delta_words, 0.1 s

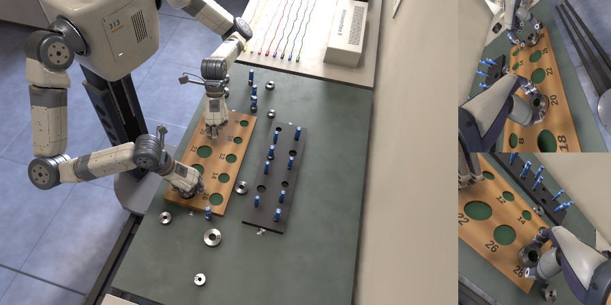R -137 965 544, -10 99 1, 99 10 -11, 51, tips 15 11 125, 24 77 125, 6 77 125, -10 43 56, -22 42 51. L -62 963 780, 0 99 11, -2 -11 99, 37, tips 17 -20 124, 24 -73 126, 6 -72 125, -10 -43 56, -22 -41 51. Camera 1009, 0 82 58, 100 0 0

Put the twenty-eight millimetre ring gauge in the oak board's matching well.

R right 2 down 4 near 1 tipleft 1 close 14t501520497i499489498m500488497r500500500l501499501 L down 4 near 1 tipaway 1 close 15t500480495i498511498m500509497r500500500l501501501
